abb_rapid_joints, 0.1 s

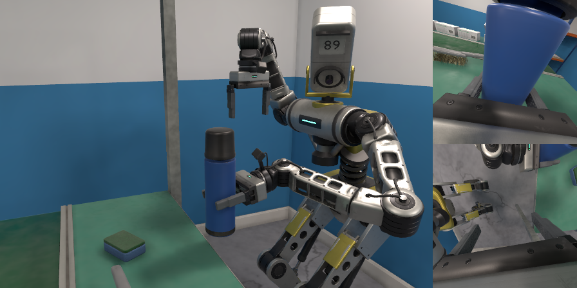R joints 152 -1 -122 76 -22 87 139, 365 37 322, 0 0 -100, 99 12 0, 110. L joints 47 51 -60 124 -9 -68 -105, 550 202 141, 98 3 -18, 3 -100 0, 73. Torso joints 265. Camera 854 935 476, -38 -89 -24, -92 39 -1
T_ROB_R: MoveAbsJ [152.2,-1.4,-122.2,76.4,-22.4,87.1,139.2], vmax, fine, tool0;
T_ROB_R: g_MoveTo 110.0;
T_ROB_L: MoveAbsJ [46.9,51.3,-59.8,124.0,-9.2,-67.8,-104.8], vmax, fine, tool0;
T_ROB_L: g_MoveTo 72.5;
Set_torso [265.2];

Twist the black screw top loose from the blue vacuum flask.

T_ROB_R: MoveAbsJ [150.9,-1.4,-124.1,74.0,-22.9,87.8,140.1], vmax, fine, tool0;
T_ROB_L: MoveAbsJ [45.1,43.5,-63.4,127.9,-15.9,-79.3,-105.5], vmax, fine, tool0;
T_ROB_L: g_MoveTo 62.4;
